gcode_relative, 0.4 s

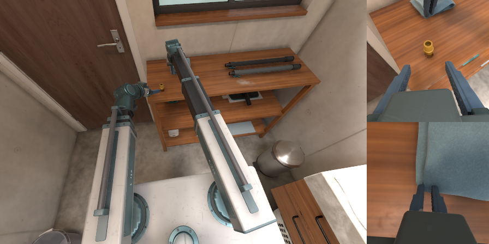R 858 -72 885, 33 -2 -94, -6 -100 0, 11. L 641 68 959, 67 -38 -63, -50 -87 0, 60. Camera 30 -10 1558, 53 -8 -85, -15 -99 0

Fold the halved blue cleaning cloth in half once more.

T1 G91 G1 X0.0 Y0.0 Z0.0 A0.0 B0.0 C0.0 S12.1
